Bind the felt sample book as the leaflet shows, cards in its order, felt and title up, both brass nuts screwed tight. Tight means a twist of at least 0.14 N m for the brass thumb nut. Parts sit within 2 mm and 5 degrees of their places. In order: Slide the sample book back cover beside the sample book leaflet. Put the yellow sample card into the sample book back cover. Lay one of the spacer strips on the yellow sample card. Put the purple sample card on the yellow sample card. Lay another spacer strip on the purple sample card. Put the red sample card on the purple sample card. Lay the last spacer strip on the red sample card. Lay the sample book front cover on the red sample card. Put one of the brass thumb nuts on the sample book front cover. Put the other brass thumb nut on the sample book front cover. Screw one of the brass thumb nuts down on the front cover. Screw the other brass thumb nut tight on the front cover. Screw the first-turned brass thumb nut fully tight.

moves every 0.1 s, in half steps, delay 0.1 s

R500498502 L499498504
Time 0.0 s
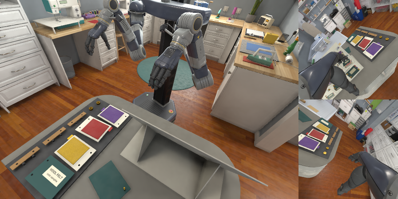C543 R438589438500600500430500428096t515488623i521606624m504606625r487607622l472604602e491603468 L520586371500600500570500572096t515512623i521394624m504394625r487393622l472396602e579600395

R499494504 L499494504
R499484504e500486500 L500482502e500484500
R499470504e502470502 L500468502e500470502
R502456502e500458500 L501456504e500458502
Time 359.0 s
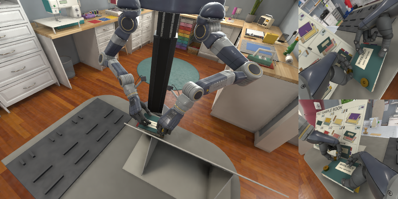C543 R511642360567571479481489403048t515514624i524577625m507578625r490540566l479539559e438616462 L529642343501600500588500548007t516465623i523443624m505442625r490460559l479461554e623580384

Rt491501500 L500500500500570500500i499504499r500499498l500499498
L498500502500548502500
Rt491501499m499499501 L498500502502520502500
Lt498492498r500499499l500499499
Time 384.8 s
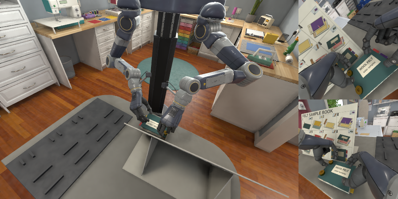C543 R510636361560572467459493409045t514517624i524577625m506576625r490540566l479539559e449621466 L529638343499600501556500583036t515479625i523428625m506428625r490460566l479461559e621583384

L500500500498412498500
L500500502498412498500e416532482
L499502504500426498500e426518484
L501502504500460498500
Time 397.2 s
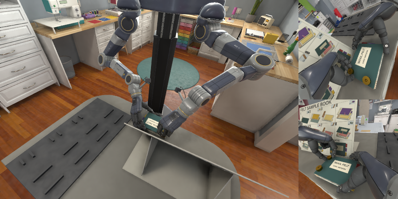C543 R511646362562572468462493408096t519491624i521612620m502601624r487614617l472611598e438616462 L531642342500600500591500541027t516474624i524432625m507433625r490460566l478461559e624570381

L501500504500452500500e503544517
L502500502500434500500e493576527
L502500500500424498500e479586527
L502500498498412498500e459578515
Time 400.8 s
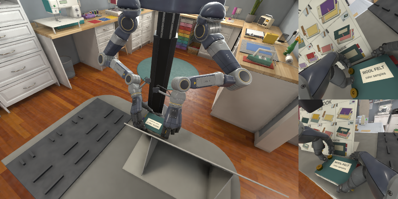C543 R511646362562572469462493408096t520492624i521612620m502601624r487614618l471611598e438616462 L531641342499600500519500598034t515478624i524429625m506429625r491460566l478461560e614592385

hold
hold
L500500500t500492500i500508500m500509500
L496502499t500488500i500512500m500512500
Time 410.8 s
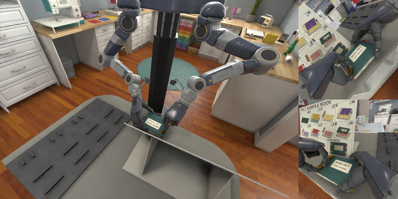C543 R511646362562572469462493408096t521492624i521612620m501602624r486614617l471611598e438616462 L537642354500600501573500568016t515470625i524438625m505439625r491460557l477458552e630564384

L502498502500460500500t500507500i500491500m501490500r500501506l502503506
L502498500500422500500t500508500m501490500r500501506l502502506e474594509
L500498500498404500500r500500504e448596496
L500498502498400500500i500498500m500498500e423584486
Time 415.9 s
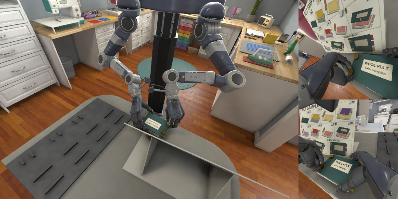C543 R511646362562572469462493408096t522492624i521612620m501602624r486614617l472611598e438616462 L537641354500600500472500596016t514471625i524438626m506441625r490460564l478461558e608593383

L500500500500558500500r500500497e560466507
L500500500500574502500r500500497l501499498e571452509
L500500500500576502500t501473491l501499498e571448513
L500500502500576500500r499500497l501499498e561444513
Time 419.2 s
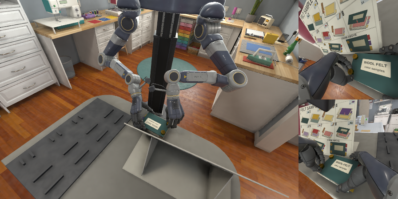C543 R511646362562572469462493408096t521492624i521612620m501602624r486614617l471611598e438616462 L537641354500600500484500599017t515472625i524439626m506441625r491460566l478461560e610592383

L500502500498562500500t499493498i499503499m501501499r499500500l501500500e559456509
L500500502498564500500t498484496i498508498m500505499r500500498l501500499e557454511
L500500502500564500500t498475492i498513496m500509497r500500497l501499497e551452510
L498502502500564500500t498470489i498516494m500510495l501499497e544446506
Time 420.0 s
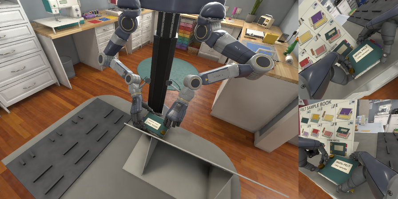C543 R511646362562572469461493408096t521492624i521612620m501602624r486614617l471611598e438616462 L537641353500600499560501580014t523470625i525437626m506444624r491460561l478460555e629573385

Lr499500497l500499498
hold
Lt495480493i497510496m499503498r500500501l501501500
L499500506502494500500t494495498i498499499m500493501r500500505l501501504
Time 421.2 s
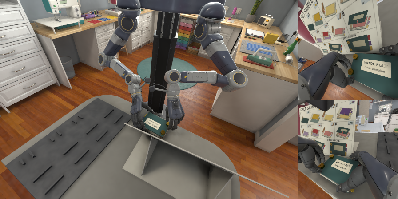C543 R511646362562572469462493408096t522492624i521612620m501602624r486614617l471611598e438616462 L537641354499600500473500596034t515478625i524429625m506429625r491460566l478461560e608593383

hold
L502500502
Lt500495500i500504500m500504500
L500500500t500487500i500512500m500512500
L498500500i500512500m500512500
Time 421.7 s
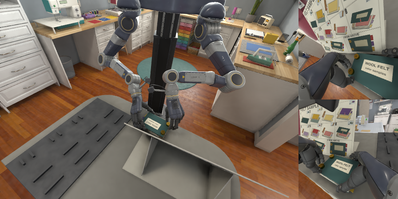C543 R511646362562572469462493408096t521492624i521612620m501602624r486614617l471611598e438616462 L537641354500600500471500596029t515475625i524431625m506431625r491460566l478461560e608593383

L498500500t501491498i499504499m500504499r500500499l501500499
L500502500500504500500t501495499i499504500m500503500l501500500
L500502500500524500500t502486496i499508498m500505498l501500499
L500502500500548500500t503474491i498514496m499512496r499500497l500500497e546472505
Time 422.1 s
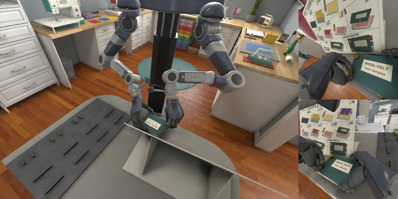C543 R511646362562572469461493408096t522492624i521612620m501602624r486614617l471611598e438616462 L537641354500600500472500596018t514471625i524437626m506439625r491460566l479461559e608593383

L500502500500560500500t500494499i500504499m500502500r499500500l500500501e558464507
L500502502500562500500t500485496i499509497m500505498r499499500l501500500e557462511
L500500502500560500500t500474490i498515495m500509495r500499498l501500499e555458512
L498500502500562502500t496492498i499505498m500502499r500500501l501500500e551454510
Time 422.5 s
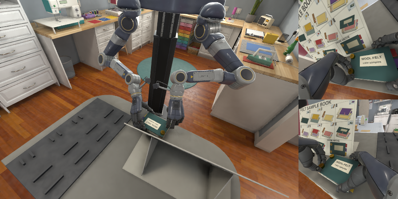C543 R511646362562572468461493408096t522492624i521612620m501602624r486614617l471611598e438616462 L537641353500600500511500599016t519471625i524438626m506442625r490460565l478461559e619586384

L497500504500562502500t496481494i498511497m500506497r500499499l501500499e546450507
L497500504500558500500t497471489i498516495m499511495r500499498l501500498e534448502
L497500504500536500500t498465485i497520493m499514493r500500497e516464501
Lr500500497l501499498
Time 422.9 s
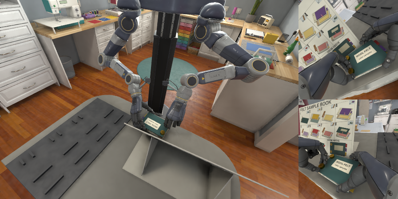C543 R511646362562572469461493408096t521492624i521612620m501602624r486614617l471611598e438616462 L537641353500600500555500583015t522471625i524437626m505444624r490460563l478460557e629574386

Lt497466486i497519493m501511494r500500497l501499498
Lt498468487i498518493m501509495l501499498
Lt494500500i500499499m502490502r500500505l501501504
Lt494508500i500492499m501483502l501501504
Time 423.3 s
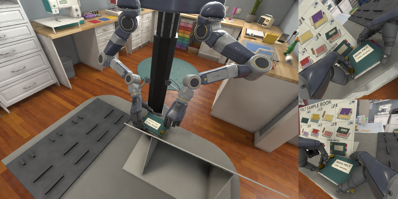C543 R511646362562572469462493408096t521492624i521612620m501602624r486614617l471611598e438615462 L537641353500600500557500582014t521470625i524437626m505446624r491460560l478459555e629574386

L497498504500496500500l501501504
L495498503500468500500
L500498500500436500500m500496500e460560495
L502498500500420500500e443564489
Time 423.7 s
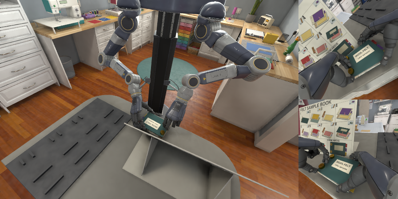C543 R511646362562572469462493408096t521492624i521612620m501602624r486614617l471611598e438616462 L537641353500600500544500590033t516477625i524429625m506429626r491460566l478461560e625581385

L502498500500418500500e430558485
L502498500500418500500e421554485
L502498502498422498500e423546488
L502498502498450498500
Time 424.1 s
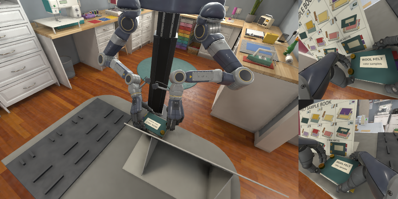C543 R511646362562572469462493408096t521492624i521612620m501602624r486614617l471611598e438616462 L537641353499600501486499599034t516478625i524429625m506428625r491460566l478461560e610592383

hold
hold
hold
hold
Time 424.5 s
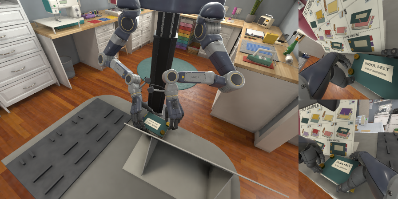C543 R511646362562572469462493408096t521492624i521612620m501602624r486614617l471611598e438616462 L537641354500600500472500596034t516478625i524429625m506428625r491460566l478461560e607593383

hold
L500500500t499489500i500509500m500509500
L498500500t499487500i500512500m500512500
Lt500496499i500507500m500506500
L500502500500502500500t501487497i499505499m500505498r499500499l501500499
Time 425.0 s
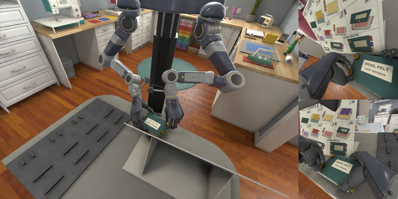C543 R511646362562572469462493408096t521492624i521612620m501603624r486614617l471611598e438616462 L536641354500600500472500596019t514471626i524438626m506438626r491460566l478461560e607593382

L502502498500524500500t501493499i499504500m500503500r499500500l501500500
L502500500500548500500t502485496i499507498m500506498r500500499l501500499e548474505
L502502500500558500500t503473490i498513495m500511495r500500497l501500497e558464507
L500502500500562500500t499493499i500504499m500502500r500499500l501500500e559462511
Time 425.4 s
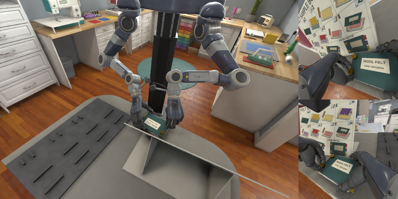C543 R511646362562572468461493408096t522492624i521612620m501603624r486614617l471611598e438616462 L537641353500600500500500600017t518471625i524437626m506441625r490460565l478461558e615589383

L498500502500562502500t498485496i499509498m500504498r500499500l501500500e555458510
L497500504500560502500t498473491i498515496m499509496r500499498l501500499e549454509
L497502504500560500500t500463484i497520493m499514493e543452508
L497502504500558500500t499466485l501500498e534450504
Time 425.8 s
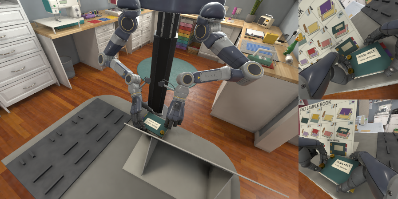C543 R511646362562572468461493408096t521492624i521612620m501603624r486614617l471611598e438616462 L537641353500600500543500590015t521470625i524438626m505443624r491460563l478461557e626579385

L499502504500536500500t494495499i500504499m501499501r499500503l501500503e520466500
L499502506500514500500t494486496i499509497m501502499r499500502l501500502
Lt495477492i498513495m501506497r499499499l501500499
Lt495474491i497516495m501508496r500500497
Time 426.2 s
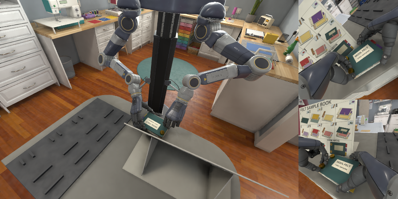C543 R511646362562572469461493408096t521492624i521612620m501603624r486614617l471611598e438616462 L537641353500600499558500582015t523469625i525437626m505443624r490460565l478461558e629574385

Lt495476491i497515495m500507496
L497500504t494484494i498509497m500502498r500499500l501500500
Lt493499498i499498498m501491500r500500502l501500502
L497500504t493510499i499490499m501484501r500500503l501500503
Lt493512500i499490500m501484502
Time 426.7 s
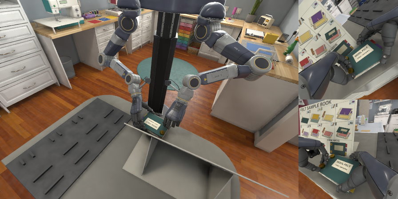C543 R511646362562572468461493408096t522492624i521612620m501603623r486614617l471611598e438616462 L537642353500600500558500582017t521469624i524435625m505441623r490460564l478461558e629574386

hold
Li500497500
Lt499501500
Lm500499500
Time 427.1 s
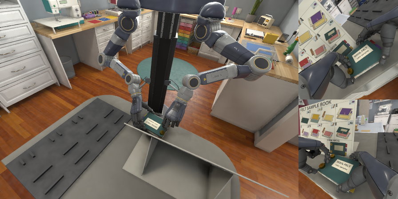C543 R511646362562572469462493408096t521492624i521612620m501603624r486614617l471611598e438616462 L536642353500600500558500582040t515481624i523426625m506426625r490460566l478461559e628574385

hold
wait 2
L500496502
L502488502
L502478502
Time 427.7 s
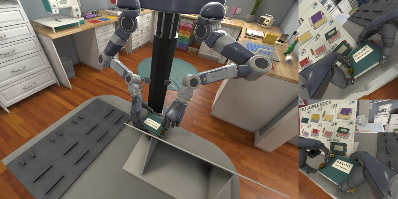C543 R511646362562572469462493408096t521492624i521612620m501603624r486614617l471611598e438616462 L536641353500600500558500582040t515481624i523426625m506426625r490460566l478461559e628574385

L500468502
L500466502
L500478502
hold
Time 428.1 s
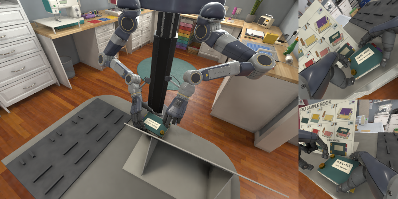C543 R511646362562572469462493408096t521492624i521612620m501603624r486614617l471611598e438616462 L536635353500600500558500582040t515481624i523426625m506426625r490460566l478461560e629571385

hold
L502500502
Rt494490496i500499501m503509499r501498501l500499501 L502496502
Rt494486494i500502499m503513497r501502499l500502498 L500482502
Rt494487494r501502499 L504464499e505472495
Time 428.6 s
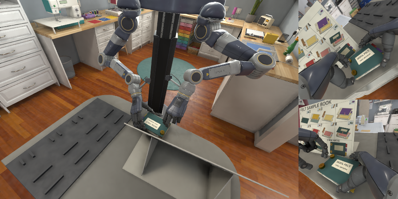C543 R511646362562572469462493408096t517485621i521612621m503609623r487614618l471611598e438616462 L536633353500600500558500582040t515481624i523426625m506426625r490460566l479461560e629570385

R500496500m501506497 L520444492e520452504
R500494500i500501499 L541430485e537438521
R502484502 L557430478
R502470502 L566440476
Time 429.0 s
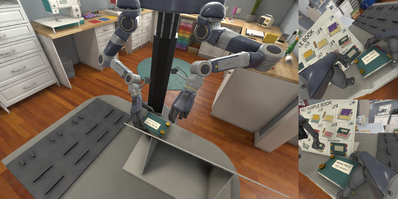C543 R511645361562572469462493408096t515479618i521614619m504615620r487616617l472610598e438616462 L542621351500600500558500582040t515481624i524426625m506426625r490460566l479461560e634561386

R497454504 L553458479
R491440506 L535472488
R475434516 L517486495
R458432527
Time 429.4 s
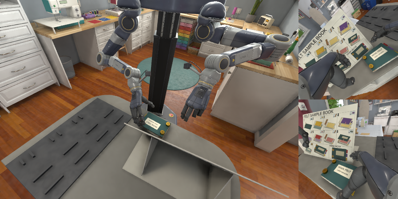C543 R508632363562572469462493408096t515479618i521615619m504615620r487616617l472610598e434613461 L553613347500600500558500582040t515481624i524426625m506426625r490460566l479461560e642553395

R446432537
R448438539
R460456531
R474472521
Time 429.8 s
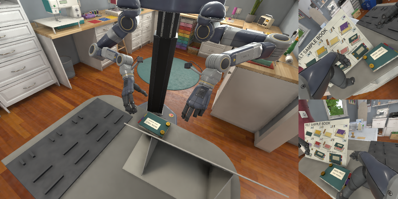C543 R499620370562572468462492408096t515479618i521615619m504615620r487616617l472610598e425605465 L553613347500600500558500582040t515481624i524426625m506426625r490460566l479461560e642553395

R488486510
R497496504
hold
L500498502
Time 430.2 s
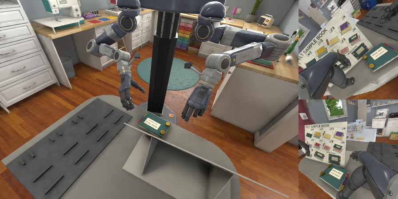C543 R496618371562572468462493408096t515479618i521615619m504615620r487616617l472610598e422600468 L553613347500600500558500582040t515481624i524426625m506426625r490460566l479461560e642553395

hold
hold
L500498502
hold
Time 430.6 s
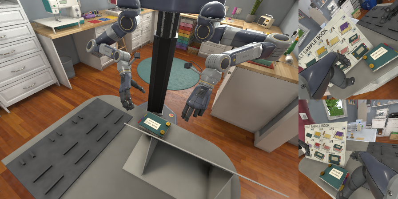C543 R496618371562572468462493408096t515479618i521615619m504615620r487616617l472610598e422600468 L553613347500600500558500582040t515481624i524426625m506426625r490460566l479461560e642552395

L500498502
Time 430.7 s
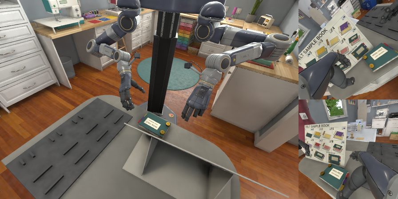C543 R496618371562572468462493408096t515479618i521615619m504615620r487616617l472611598e422600468 L553613347500600500558500582040t515481624i524426625m506426625r490460566l479461560e642552395

hold
hold
hold
hold
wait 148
done
